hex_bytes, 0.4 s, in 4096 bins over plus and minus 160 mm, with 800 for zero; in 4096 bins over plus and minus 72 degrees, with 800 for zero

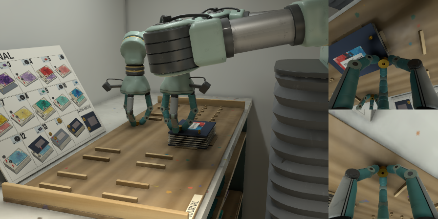R -92 300 1108, 0 100 0, 30 0 95, 20, tips 0 -19 146, 15 9 147, -15 9 147. L 35 263 917, 0 100 0, -23 0 -97, 22, tips 0 20 146, 15 -10 147, -16 -8 147. Base. Camera 325, 0 23 97, 100 0 0

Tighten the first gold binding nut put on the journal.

800800800800800800F6D8008008008008008008008008008018027F87FC800CF1FB080071E79772A8887628F1893763800800800
